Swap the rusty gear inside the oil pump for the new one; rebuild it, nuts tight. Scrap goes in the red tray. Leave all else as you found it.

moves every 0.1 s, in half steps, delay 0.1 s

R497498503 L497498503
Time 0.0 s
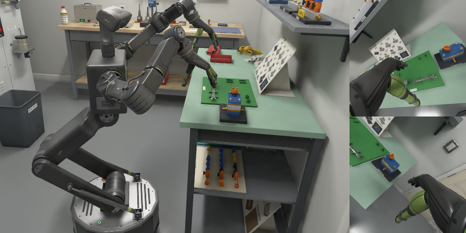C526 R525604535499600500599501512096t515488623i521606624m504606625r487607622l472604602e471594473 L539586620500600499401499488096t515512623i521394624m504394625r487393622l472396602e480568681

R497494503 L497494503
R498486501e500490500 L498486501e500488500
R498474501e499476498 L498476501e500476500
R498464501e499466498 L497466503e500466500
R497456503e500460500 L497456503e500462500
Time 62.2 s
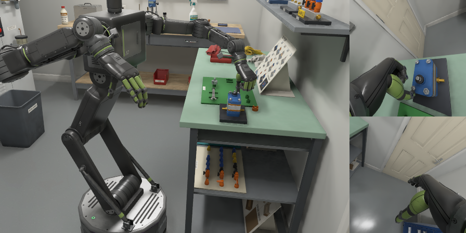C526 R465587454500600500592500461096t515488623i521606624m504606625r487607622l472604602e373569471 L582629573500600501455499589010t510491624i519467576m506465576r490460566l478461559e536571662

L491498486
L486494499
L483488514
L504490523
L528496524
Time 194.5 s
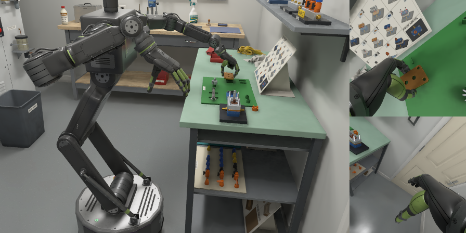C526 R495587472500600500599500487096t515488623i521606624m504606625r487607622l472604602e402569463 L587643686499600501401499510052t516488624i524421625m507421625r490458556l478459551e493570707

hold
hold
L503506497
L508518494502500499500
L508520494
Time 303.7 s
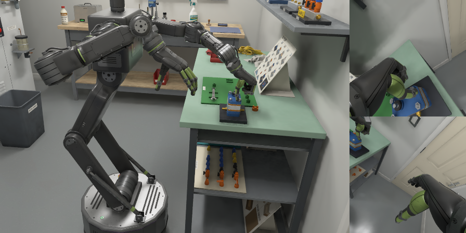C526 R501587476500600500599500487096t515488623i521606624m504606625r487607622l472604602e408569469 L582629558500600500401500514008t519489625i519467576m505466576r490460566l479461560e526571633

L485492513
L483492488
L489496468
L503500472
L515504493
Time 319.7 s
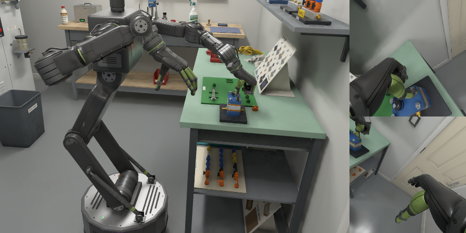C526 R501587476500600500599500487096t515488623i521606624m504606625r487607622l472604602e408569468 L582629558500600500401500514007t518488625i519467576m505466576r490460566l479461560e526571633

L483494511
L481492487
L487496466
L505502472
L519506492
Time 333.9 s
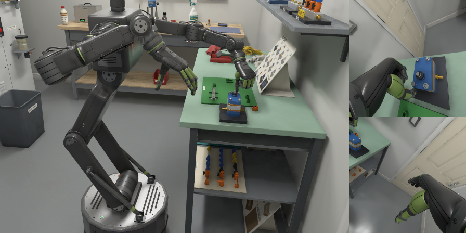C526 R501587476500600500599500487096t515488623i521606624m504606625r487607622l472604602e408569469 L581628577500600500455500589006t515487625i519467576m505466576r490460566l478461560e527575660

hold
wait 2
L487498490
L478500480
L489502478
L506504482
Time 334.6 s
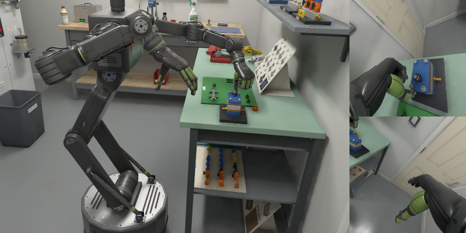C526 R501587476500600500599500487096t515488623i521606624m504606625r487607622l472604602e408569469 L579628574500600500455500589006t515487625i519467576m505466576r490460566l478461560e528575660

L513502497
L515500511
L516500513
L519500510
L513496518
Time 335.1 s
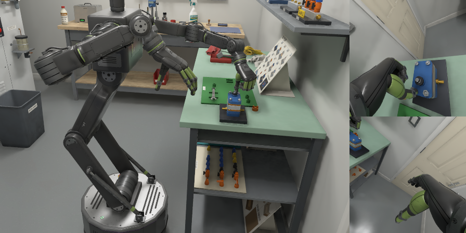C526 R501587476500600500599500487096t515488623i521606624m504606625r487607622l472604602e408568469 L582629573500600500455500589009t521491625i519467576m505466576r490460566l479461560e528576656

L500492521
L477494506
L463496490
L478500480
L502502483
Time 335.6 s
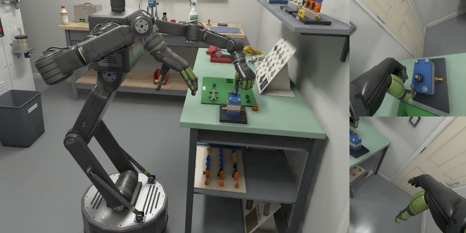C526 R501587476500600500599500487096t515488623i521606624m504606625r487607622l472604602e408569469 L579628574500600500455500589006t515487625i519467576m505466576r490460566l479461560e528576659

L513504497
L515502511
L517500514
L519500510
L512496514
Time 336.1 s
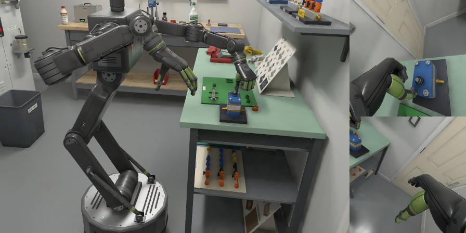C526 R501587476500600500599500487096t515488623i521606624m504606625r487607622l472604602e408568469 L582629573500600500455500589009t518490625i519467576m505466576r490460566l478461560e528576656

L496492517
L475492508e499490524
L462494492
L477500482
L503504482
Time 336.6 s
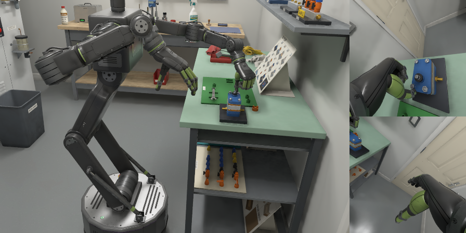C526 R501587476500600500599500487096t515488623i521606624m504606625r487607622l472604602e408569469 L579628574500600500455500589006t515487625i519467576m505466576r490460566l478461560e528575659

L513504494
L516500510
L517500514
L520500512
L511496517
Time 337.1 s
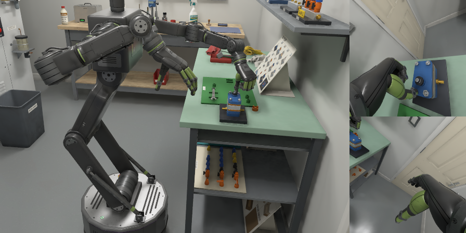C526 R501587476500600500599500487096t515488623i521606624m504606625r487607622l472604602e408569469 L583629573500600500455500589010t519491625i519467576m505466576r490460566l479461560e528576656

L495492519
L475492508
L463496490
L479502481
L503504482
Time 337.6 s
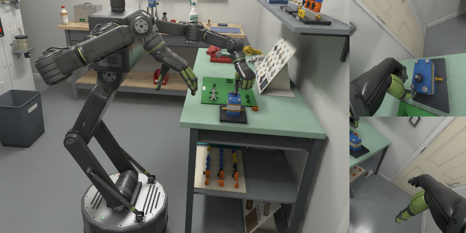C526 R501587476500600500599500487096t515488623i521606624m504606625r487607622l472604602e408569469 L579628574500600500455500589006t515487625i519467576m505466576r490460566l479461560e528576659

L512504495
L515500511
L517500514
L520500512
L514496517
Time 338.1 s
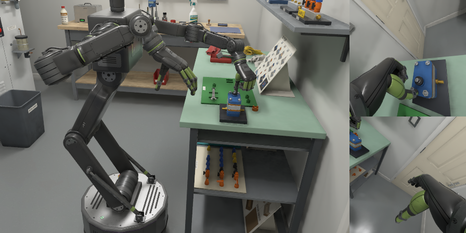C526 R501587476500600500599500487096t515488623i521606624m504606625r487607622l472604602e408569469 L582629573500600500455500589011t521492625i519467576m505466576r490460566l479461560e528576656

L501492520
L478492508e501490520
L463496490
L476500481
L502504483
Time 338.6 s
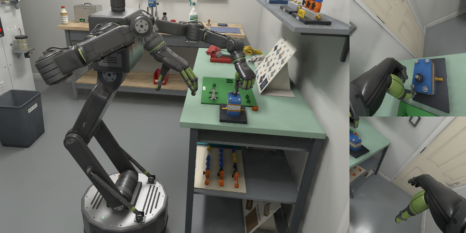C526 R501587476500600500599500487096t515488623i521606624m504606625r487607622l472604602e408569469 L579628574500600500455500589006t515487625i519467576m505466576r490460566l479461560e528575659

L513504497
L515500511
L517502514
L520500512
L510496515
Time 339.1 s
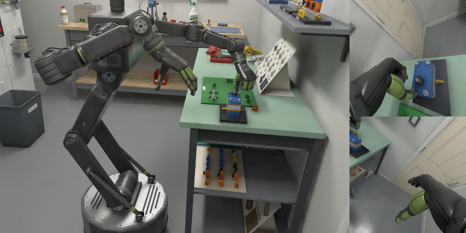C526 R501587476500600500599500487096t515488623i521606624m504606625r487607622l472604602e408569469 L583629574500600500455500589009t517491625i519467576m505466576r490460566l478461560e528576656

L494492518
L474492506
L463496490
L479500481
L504504483
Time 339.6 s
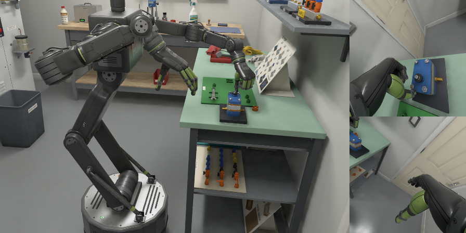C526 R501587476500600500599500487096t515488623i521606624m504606625r487607622l472604602e408569469 L579628574500600500455500589006t515487625i519467576m505466576r490460566l478461560e528576659

L515504496
L515502511
L517500514
L520500512
L514496517
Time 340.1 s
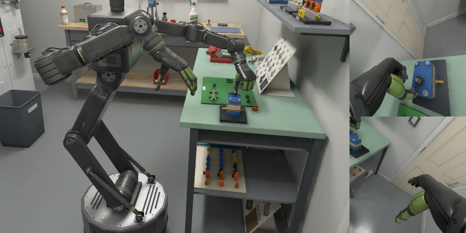C526 R501587476500600500599500487096t515488623i521606624m504606625r487607622l472604602e408568469 L582629573500600500455500589011t520492625i519467576m505466576r490460566l479461560e528576656

L502492522
L496492517
hold
hold
hold
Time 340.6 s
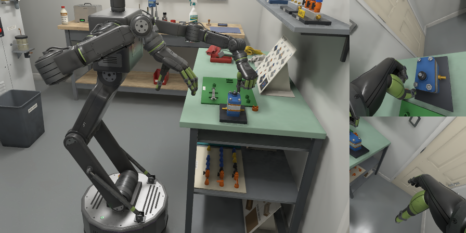C526 R501587476500600500599500487096t515488623i521606624m504606625r487607622l472604602e408569469 L583628576500600500455500589006t515487625i519467576m505466576r490460566l478461560e528576658

L479498494e503494500
L465500483e501492504
L478502480
L502504483
L513502497
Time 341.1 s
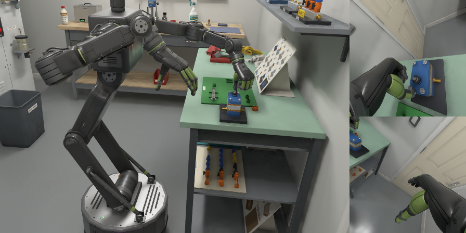C526 R501587476500600500599500487096t515488623i521606624m504606625r487607622l472604602e408569469 L579628573500600500455500589006t515487625i519467576m505466576r490460566l478461560e528575659

L515500511
L519500513
L522500510
L514496517
L498492520
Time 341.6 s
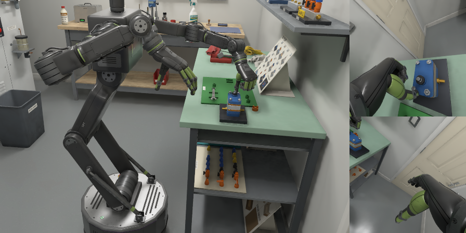C526 R501587476500600500599500487096t515488623i521606624m504606625r487607622l472604602e409569468 L583629574500600500455500589012t519493625i519467576m505466576r490460566l478461560e528576656

L477494506
L464496491
L477500482
L502504483
L512504495
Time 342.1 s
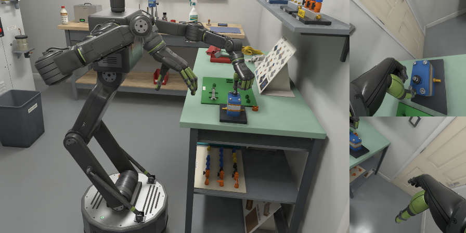C526 R501587476500600500599500487096t515488623i521606624m504606625r487607622l472604602e408569469 L579628573500600500455500589006t515487625i519467576m505466576r490460566l478461560e528576659

L515500511
L519500513
L522500510
L513498515
L498492520
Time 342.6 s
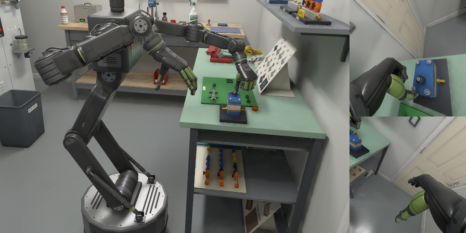C526 R501587476500600500599500487096t515488623i521606624m504606625r487607622l472604602e409569468 L583629574500600500455500589011t517493625i519467576m505466576r490460566l478461560e528576656

L477492506e500490521
L464494491
L477500482
L502504483
L512504495
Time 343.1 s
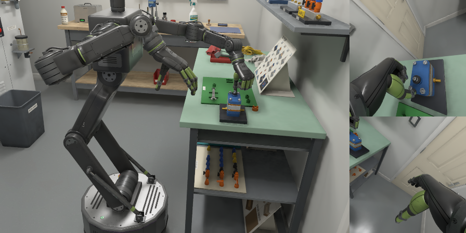C526 R501587476500600500599500487096t515488623i521606624m504606625r487607622l472604602e408569469 L579628573500600500455500589006t515487625i519467576m505466576r490460566l478461560e528575657

L515502511
L517502514
L520502512
L512496514
L496492517
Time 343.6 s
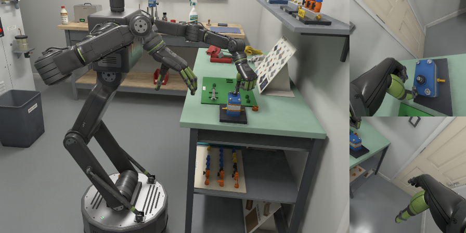C526 R501587476500600500599500487096t515488623i521606624m504606625r487607622l472604602e408569469 L583629574500600500455500589009t516490625i519467576m505466576r490460566l479461560e528576656

L475492508
L462496492
L477500482
L503504482
L513504494
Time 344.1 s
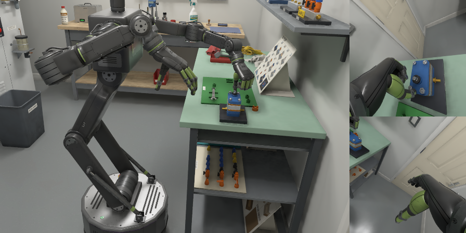C526 R501587476500600500599500487096t515488623i521606624m504606625r487607622l472604602e408569469 L579628573500600500455500589006t515488625i519467576m505466576r490460566l479461560e528576657

L515502511
L519502513
L520500512
L514498517
L500492518
